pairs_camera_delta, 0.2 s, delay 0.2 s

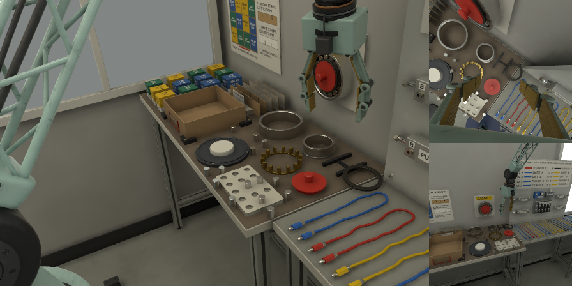R 301 -88 953, 18 80 57, 77 24 -59, 117. Camera 646, -11 -86 -50

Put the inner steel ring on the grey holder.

position x=-13 y=+8 z=+102 rotation rx=+1.7 ry=-5.1 rz=-5.2 grip=-5
